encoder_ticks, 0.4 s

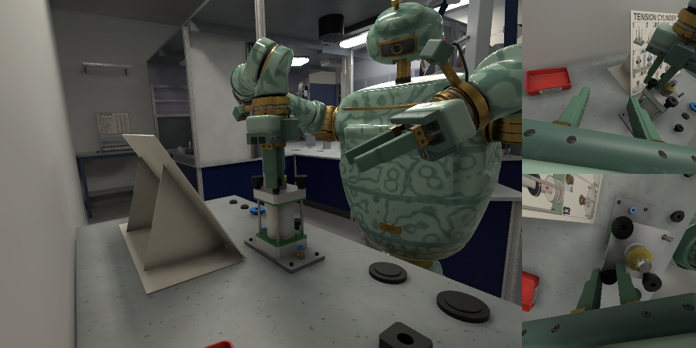R joints 125 17 -101 83 -102 106 101, 535 -56 1017, 0 1 -100, -95 -32 0, 22. L joints 89 60 -64 128 82 -52 -139, 537 118 1070, 61 -66 -43, -74 -68 0, 56. Torso joints 235. Base. Camera 893 317 1125, -64 -74 -18, -75 66 -5
3467,2240,897,2994,890,3260,3199,22,3057,2734,1322,3508,2978,1454,467,56,235,0,0,2048

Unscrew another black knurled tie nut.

3486,2241,872,3000,918,3231,2588,0,3058,2733,1322,3508,2978,1453,468,56,235,0,0,2048
